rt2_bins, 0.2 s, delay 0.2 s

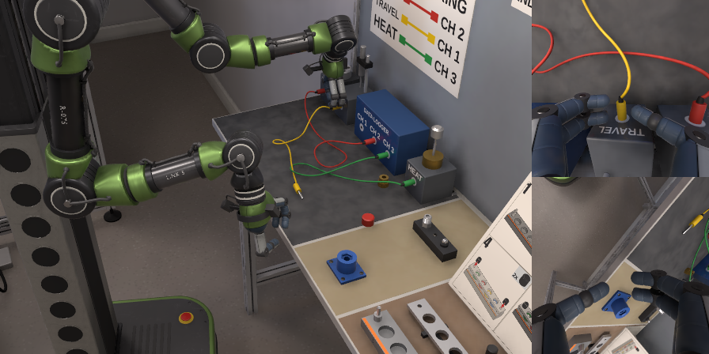R 419 -236 71, 41 26 -87, 36 84 42, 26, tips 0 -22 130, 12 21 130, -12 21 130. L 632 314 58, 2 -14 -99, -13 98 -14, 26, tips 0 22 130, 12 -21 131, -12 -21 130. Base. Camera 321 -1239 989, 6 80 -60, 100 -9 -2

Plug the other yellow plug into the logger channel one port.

0 128 128 128 128 128 128 202 128 128 128 128 128 128 128 128 128 113 94 132 132 125 91 202 128 128 128 128 128 128 128 128 128 128 128 128
